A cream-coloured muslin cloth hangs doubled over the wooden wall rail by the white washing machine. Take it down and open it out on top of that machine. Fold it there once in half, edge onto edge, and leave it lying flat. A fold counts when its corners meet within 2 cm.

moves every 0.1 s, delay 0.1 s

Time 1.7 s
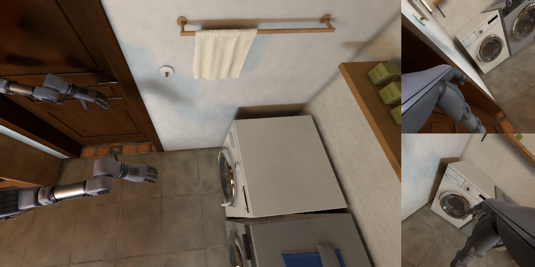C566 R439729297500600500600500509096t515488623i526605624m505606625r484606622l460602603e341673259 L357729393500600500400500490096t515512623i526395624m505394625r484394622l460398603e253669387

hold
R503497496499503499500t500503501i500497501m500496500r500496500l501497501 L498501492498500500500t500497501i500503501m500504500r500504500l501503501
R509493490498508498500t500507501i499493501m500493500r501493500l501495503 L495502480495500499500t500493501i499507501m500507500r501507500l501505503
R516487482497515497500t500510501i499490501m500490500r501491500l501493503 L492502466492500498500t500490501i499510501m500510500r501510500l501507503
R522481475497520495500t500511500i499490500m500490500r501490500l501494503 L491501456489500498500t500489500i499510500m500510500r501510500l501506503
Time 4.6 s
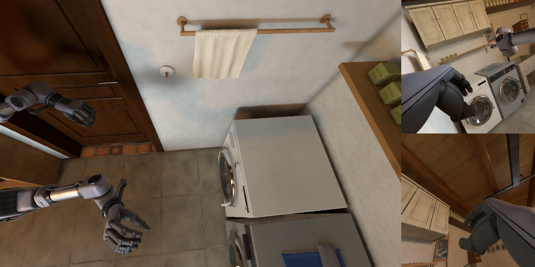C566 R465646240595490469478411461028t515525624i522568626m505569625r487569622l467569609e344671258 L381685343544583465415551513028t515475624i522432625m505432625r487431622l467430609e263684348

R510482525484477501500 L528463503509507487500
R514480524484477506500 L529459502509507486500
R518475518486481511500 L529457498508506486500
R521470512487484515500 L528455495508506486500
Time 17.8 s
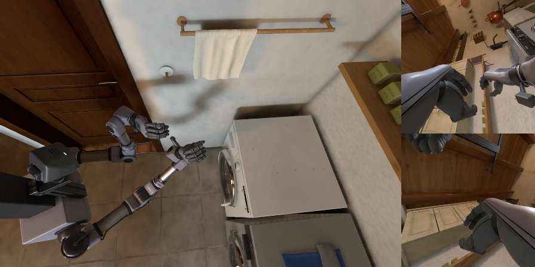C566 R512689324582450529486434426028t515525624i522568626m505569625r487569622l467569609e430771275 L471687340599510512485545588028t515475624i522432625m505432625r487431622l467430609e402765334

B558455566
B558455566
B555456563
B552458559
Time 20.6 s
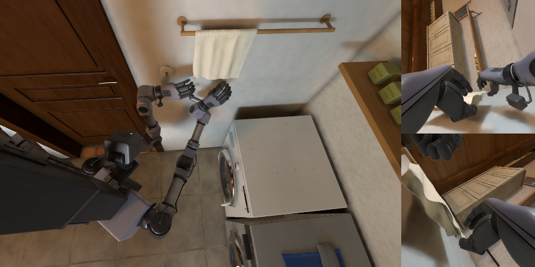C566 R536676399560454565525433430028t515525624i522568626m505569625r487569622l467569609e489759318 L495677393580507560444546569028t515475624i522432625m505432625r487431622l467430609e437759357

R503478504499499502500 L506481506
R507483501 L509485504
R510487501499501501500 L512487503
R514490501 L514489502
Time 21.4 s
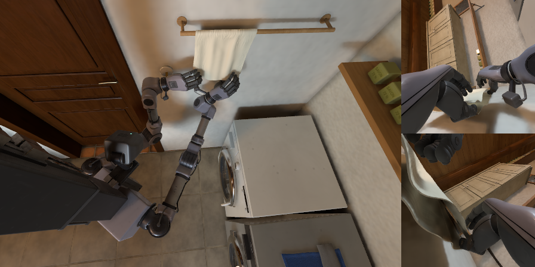C566 R545664401561456566526433431028t515525624i522568626m505569625r487569622l467569609e494742318 L503666396579506561444546568028t515475624i522432625m505432625r487431622l467430609e439746357

R510499500499498501500t500501500i500498500r500498500l500499500 L505496501t500491499i500505499m500503499r501506500l501506500
Rt500501500r500498500l500498500 Lt500499501i500503500m500503500r500503500l500502500
R501501501t500508498i500496499m500497499r500496500l501496500 L500500501t500498501i500503500m500504500r500503500l500502500
R499502501t500500501i500499500m500498500r500498500l500498500 L499502501t500498500i500503500m500504500r500502500l500502500
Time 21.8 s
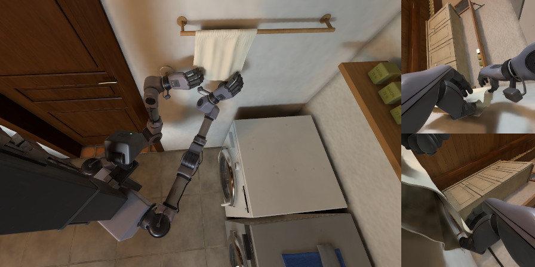C566 R548664401560457567527432432024t515528624i522566625m505567625r488565622l468566609e497740317 L505664397579506561444546568021t515471624i522436625m505435625r488436622l468435609e439744357

R499502501t500501501i500496500m500496500r500496500l501497500 L498502501t501485496i499507498m500503499r500505500l501505500
R499503501t500501501m500496500r500496500l501496500 L498502501t503471488i499515495m500507497r500505500l501505500
R498503502t500505500i500495500m500495500r500495500l501495500 L498502502t505464481i498519492m500510496
R498503502501501500500t500505500i500495500m500495500r500496500l501495500 L498502502t504474485r500503500l501502500
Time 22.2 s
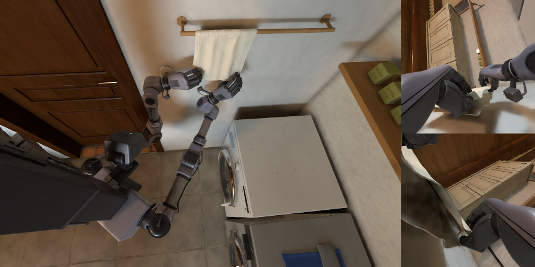C566 R548665401560457567527432432016t515531625i522562625m505562625r488560622l469561610e497740317 L504665397579506561444546569000t516455620i521443623m505441623r488441622l469440609e439745357

R498503502t500505500i500495500m500495500r500495500l501495500 L497502502t504477488i499517493m500506498l500502500
Rt500505500i500495500m500495500r501494500l501494500 L497502502t505477488m500507498r500502500l500502500
R500502501t500505500i500495500m500495500r501494500l501494500 Lt505477487i498519492m500508497r500502500l501503500
R500501501t500505500i500495500m500495500r501494500l501494500 Lt505477486i498521491m500509496r500503500
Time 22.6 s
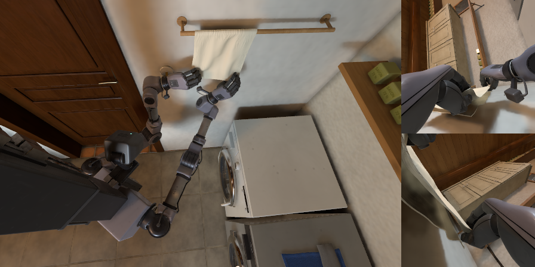C566 R547666402561456566527433431003t515537625i521556625m505555625r489553622l470554610e496739318 L503666398579506561444546568000t515452619i521441624m505443624r488444622l470443609e438746358

Rt500505500i499495500m500495500r500494500l501495500 L500500500t505476486l501502500
Rt500506500i499494499m500495500 Lr500502500
Rt500507500m500495500 Li498522491m500509497l500501500
Rt500510498i500494498m500498499 Lm500510496r500501500l500501500
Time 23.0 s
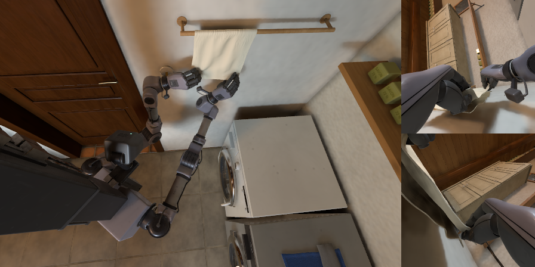C566 R547666402561456566527433431000t515540626i521552626m505551626r489547622l472549610e496739318 L503666398579506561444546569000t515451619i521441625m505443624r489446622l470445610e438746358

Rt503525490i499485494m500492496 Lt505475485r500501500l500501500
Rt506539479i498476489m500487493 Li498523490m500510496r500502500l500502500
Rt507545473i498473486m500485492
Lt505474485
Rt508542474 Lt505473484m500510495
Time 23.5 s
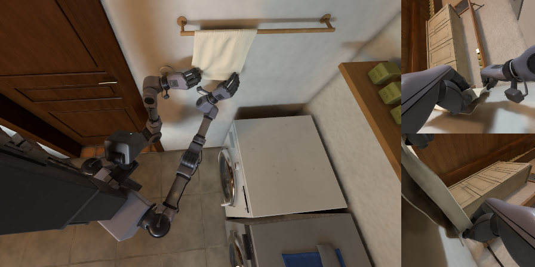C566 R547666402561456566527433431000t514543625i521551626m505551627r489547622l472549610e496739318 L503666398579506561444546569000t515452620i521442625m505444624r489448622l471447610e438746358

Lm500511495l500501500
Rt508541475 Li498523489r500501500
hold
Rm500483490 Lt506473484
hold
Li498524489
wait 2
Lt506472483
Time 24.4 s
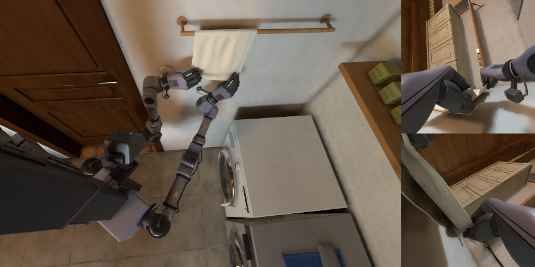C566 R547666402561456566527433431000t513545624i521551626m505552627r489547622l472549610e496739318 L503666398579506561444546569000t515452620i521442626m505444625r489450621l471448610e438746358

hold
hold
Lr500501499
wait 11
R500501497497502501500 L500501498498501496500
R500502495493504502500 L499503496497503491500
R500505493488505503500 L499508494495506487500
R501507492485505503500 L499510493493508485500
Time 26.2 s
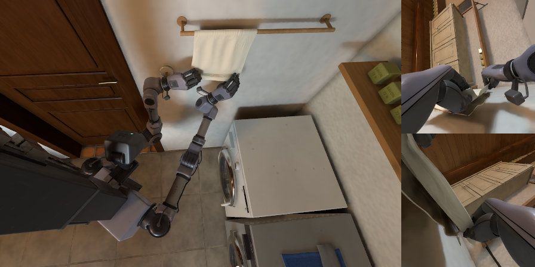C566 R547667401563460566526430434000t513545624i521551626m505553627r489547622l472549610e495743318 L503666397580503559448551568000t515452620i521442626m505444625r489450621l471448610e439749358

R501510491483504502500 L500513492491509485500
R501512489482504501500 L500515491490510486500
R502515488481503499500 L500518490489511488500l500501500
R502518488481502497500 L500520490488513491500
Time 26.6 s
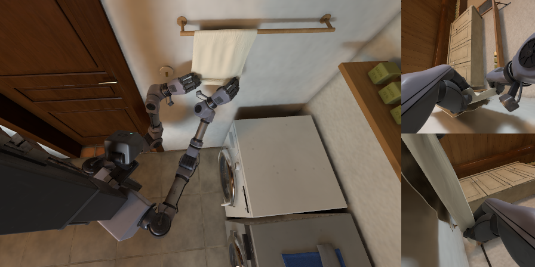C566 R548671398568479570525417450000t513545624i521551626m505553628r489547622l472549610e493754317 L503671394587492550468568566000t514452620i521442626m505444625r489450621l471448610e438761355

R502522488482500495500 L501522490488514494500
R502524488484499493500 L501525490488514495500m500512495
R502528487486499493500 L501529490487515496500
R502531487487500493500 L501532490487516497500
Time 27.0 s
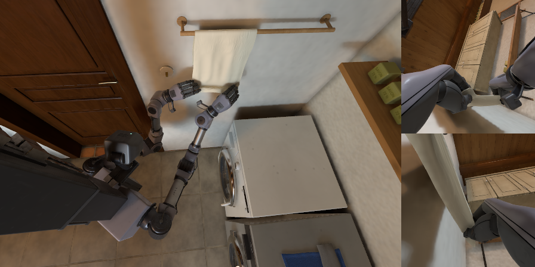C566 R548680393568493573520406472000t512545624i521551626m505554628r489547622l472549610e490767315 L504680389593490534487581557000t514452620i521442626m505444625r489450621l471449610e436772351

R503536488488502495500 L502537490486515498500
R504540489488503496500 L503541491486514498500i498525489
R505542489488502498500 L505543491486513498500
R506541490488499498500 L505542492487512497500t506472483r500501500
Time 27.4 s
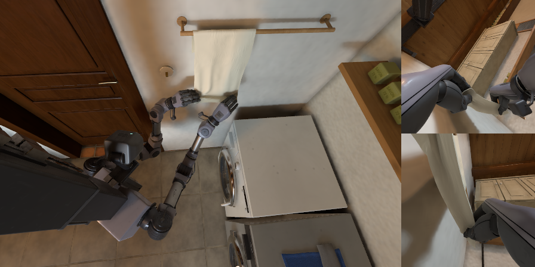C566 R549695388568500573512401489000t512545624i521551626m505554628r489547622l472549610e486779311 L505695384598492516501591541000t514452620i521442626m505445625r489450621l471449610e432784346

R506536496488497497500 L504538498489509495500i498525488m500512494
R504529504489496494500 L503530505493505494500t506471483l500501500
R501520519490494493500 L501521518495499494500
R499514532491493493500 L499515530496494495500
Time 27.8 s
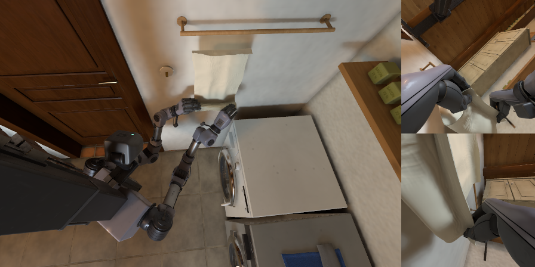C566 R551710386565509575507400505000t512546624i521551626m505554628r489547622l472549610e480787308 L506710382599487505511596526000t514452620i521442626m505445625r489451621l471449610e427794341

R498509540493493493500 L497511537496490497500i498526488
R497506540495493494500 L496506538496488499500
R497504535496494496500 L496503533497489500500
R498502528497496498500 L497501525498490501500
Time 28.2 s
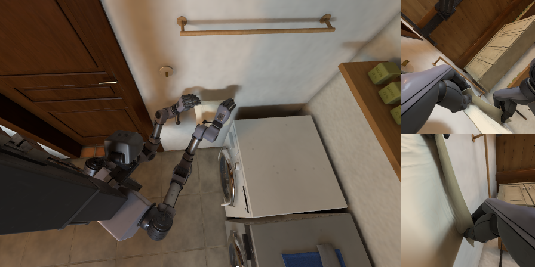C566 R550715400559510580497401515000t512546624i521550626m505554628r489547622l472549610e482782310 L506715396597483517513597522000t514451621i521442626m505445626r489451621l471450610e422795346

R499500516498498499500 L498500514
hold
hold
hold
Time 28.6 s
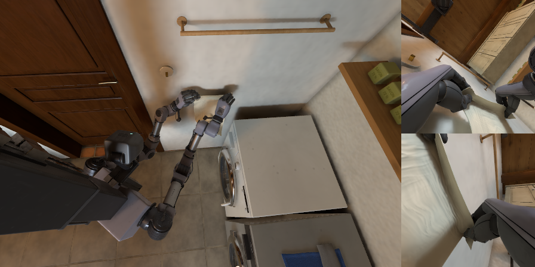C566 R550715408556511582494402518000t512545624i521550626m505554628r489547622l472549610e483778312 L505715404595484526510597521000t514451621i521442626m505445626r489451621l471450610e421795348

hold
L500500500
hold
hold
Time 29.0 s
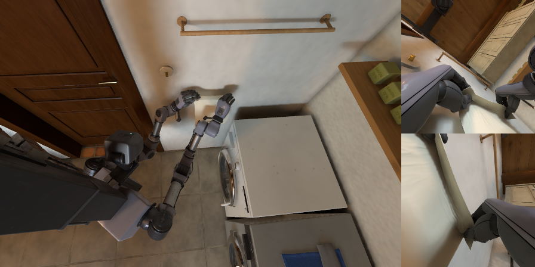C566 R550715408556512582494402518000t512545624i521550626m505554628r489547622l472549610e484778312 L505715404595484526510597521000t514451621i521442626m505445626r489451621l471450610e421795348

hold
hold
hold
hold
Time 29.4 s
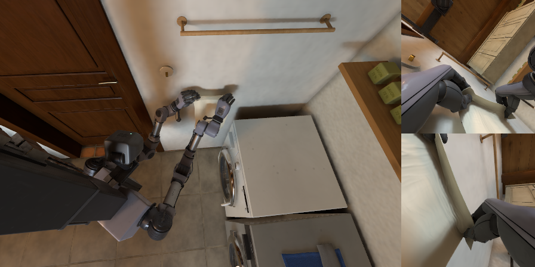C566 R550715408556512582494402518000t512545624i521550626m505554628r489547622l472549610e484778312 L505715403595484526510597521000t514451621i521442626m505445626r489451621l471450610e421795348

hold
hold
hold
hold
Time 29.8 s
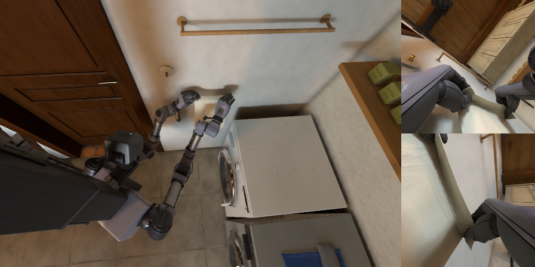C566 R550715408556512582494402518000t512545624i521550626m505554628r489547622l472549610e484778312 L505715403595484526510597521000t514451621i521442626m505445626r489451621l471450610e421795348

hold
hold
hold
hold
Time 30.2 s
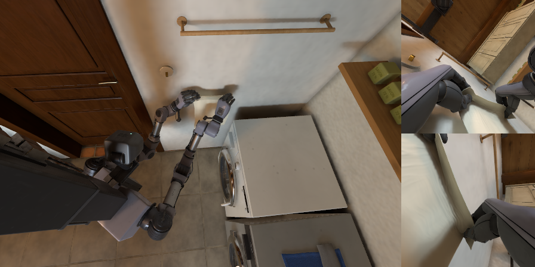C566 R550715408556512582494402518000t512545624i521550626m505554628r489547622l472549610e484778312 L505715403595484526510597521000t514451621i521442626m505445626r489451621l471450610e421795348

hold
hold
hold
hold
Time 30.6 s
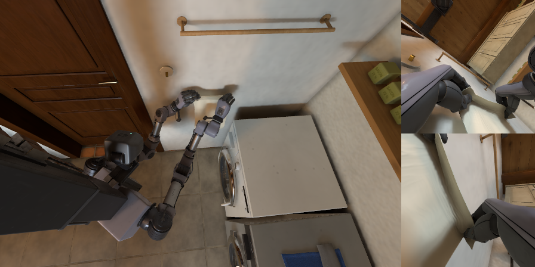C566 R550715408556512582494402518000t512545624i521550626m505554628r489547622l472549610e484778312 L505715403595484526510597521000t514451621i521442626m505445626r489451621l471450610e421795348

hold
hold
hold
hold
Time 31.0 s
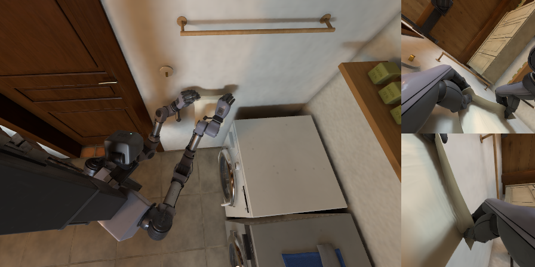C566 R550715408556512582494402518000t512545624i521550626m505554628r489547622l472549610e484778312 L505715403595484526510597521000t514451621i521442626m505445626r489451621l471450610e421795348

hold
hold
R509505501497500500500 L508505499498500501500
R518511502494500499500 L518511498495501502500
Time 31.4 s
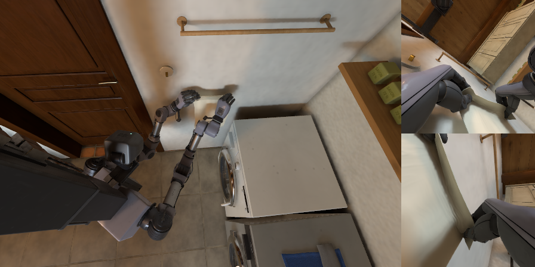C566 R550715408556512582494402518000t512545624i521550626m505554628r489547622l472549610e484778312 L505715403595484526510597521000t514451621i521442626m505445626r489451621l471450610e421795348

R528517502491500498500 L529518497493502502500
R534520503490500498500 L534521496492503503500
R535521504489501499500 L535522496492504504500
R535522504489501499500 L536522497491504504500
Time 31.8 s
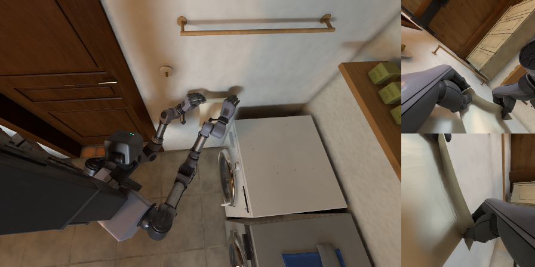C566 R560722409556519580492405529000t512545624i521550626m505554628r489547622l472549610e491777310 L515722402596490524507599512000t514451621i521442626m505445626r489451621l471450610e426793343

R534521504489502499500 L536522497491504504500
R535522503489502500500 L536522496492504505500
R535521503490502501500 L535522496492504505500
R535522504490502501500 L536523497492504505500t506472482
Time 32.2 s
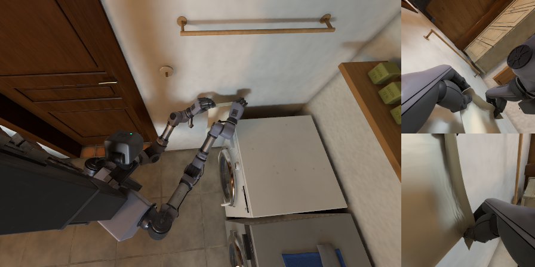C566 R574731410558531575492410543000t512546624i521550626m505555628r489547622l472549610e501772308 L530731400598498519502600500000t514451621i521442626m505445626r489451621l471450610e432789340

R534522504491502501500 L536523497492504506500
R534521504492502502500 L536522497493504506500
R529518503493502502500 L530518498494504505500
R523514502494502501500 L523515499496503504500
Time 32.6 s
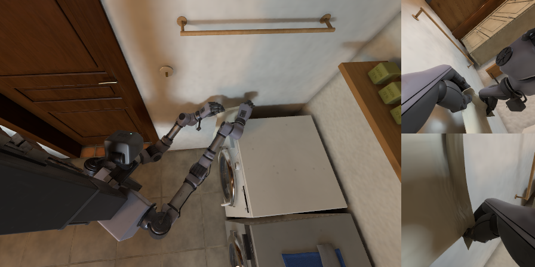C566 R588741411559542569495416554000t512546624i521550626m505555628r489547622l472549610e509761307 L545741398599508513494599489000t514451621i521442626m505445626r489451621l471450610e436783341

R513509501 L513509500498501503500
hold
R500501500
hold
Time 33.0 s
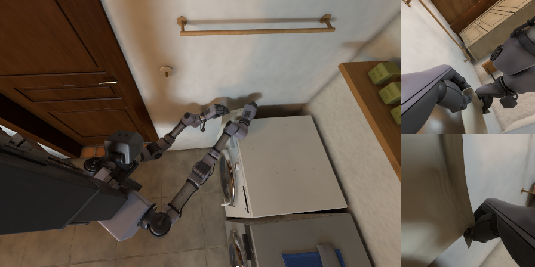C566 R595745411560546566497419559000t512546624i521550626m505555628r489547622l472549610e513754307 L552745398599512511490598486000t514451621i521442626m505445626r489451621l471450610e438778343

hold
hold
hold
hold
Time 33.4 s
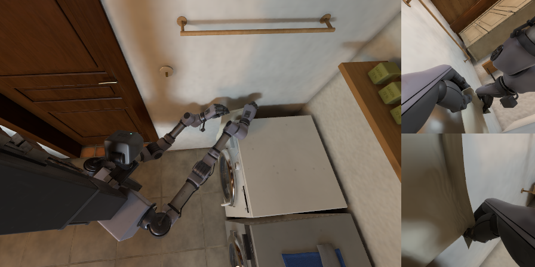C566 R595745411560546566497419559000t512546624i521550626m505555628r489547622l472549610e513753307 L552745398599512511490598486000t514451621i521442626m505445626r489451621l471450610e438778343

hold
hold
hold
B504504495
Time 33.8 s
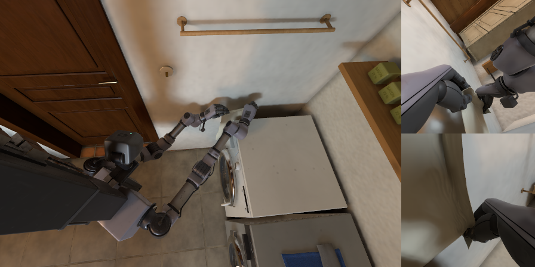C566 R595745411560546566497419559000t512546624i521550626m505555628r489547622l472549610e513753307 L552745398599512511490598486000t514451621i521442626m505445626r489451621l471450610e438778343

B512514484
B524526469
B533536456
R500498505 L500499505500501500500 B540541449
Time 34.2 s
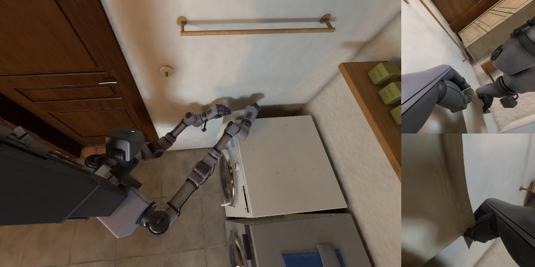C566 R599745409563546563500419559000t512546624i521550626m505555628r489547622l472549610e513753309 L556745397599512507489598486000t514451620i521442626m505445626r489451621l471450610e440778349

L500499502 B540542448
B536538454
B529531462
B519520476
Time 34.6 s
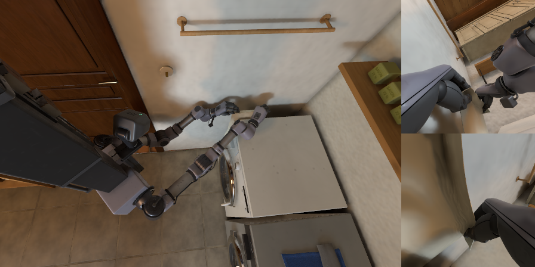C566 R615744405571546554508419558000t512546624i521551626m505555629r489547622l472549610e515753317 L570745399599512492487598488000t514451620i521442626m505444626r489451621l471450610e448778367

B507507490
B497496499
B490487501
B485480501
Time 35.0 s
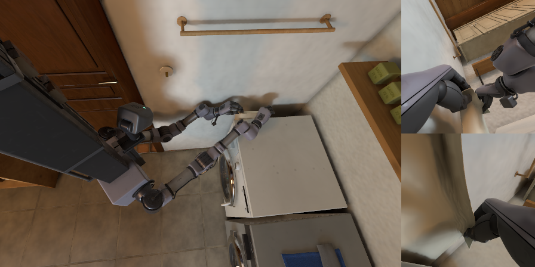C566 R620744403573546551510419558000t512546624i521551626m505555629r489547622l472549610e516753319 L575745399598512487487598489000t514451620i521442626m505444626r489451621l471450610e451778371

B481474500
B477467501
B472461501
B468456500
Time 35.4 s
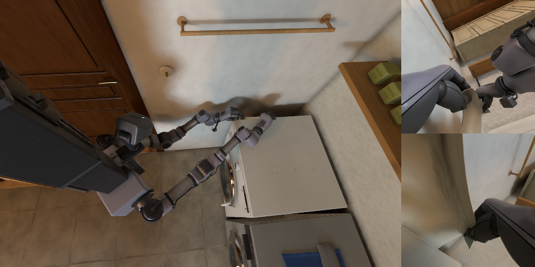C566 R620744390573546551510419558000t512546624i521551626m505555629r489547622l472549610e517753306 L575745387598512487486598489000t514451620i521442626m505444626r489451621l471450610e452778359

B464451500
B462447500
B460444501
B457440501
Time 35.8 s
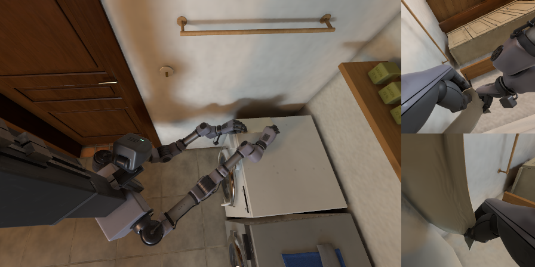C566 R622745366573546551510419558000t512546624i521551626m505555629r489547622l472549610e519753283 L577745362598512487486598488000t514451620i521442626m505444626r489451621l471450610e455778335

B457440501
B456439500
B456440500
B457441501
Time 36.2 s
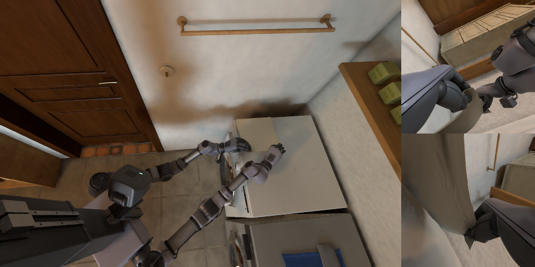C566 R625745336573546551510419558000t512546624i521551626m505555629r489547622l472549610e522753253 L580745333599512488486598488000t514451620i521442626m505444626r489451621l471450610e457778305

B460445501
B462447501
B465451500
B468456500
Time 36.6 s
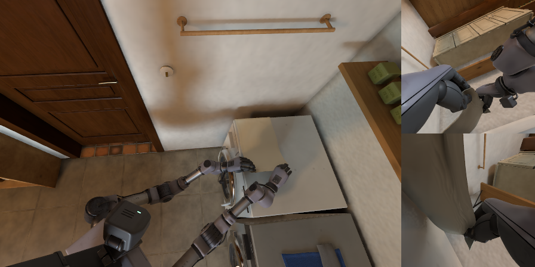C566 R628745308573546551510419558000t512546624i521551626m505555629r489547622l472549610e525753224 L583745304599512488487598488000t514451620i521442626m505444626r489451621l471450610e460778276

B473462500
B477467501
B482475501
B486482500
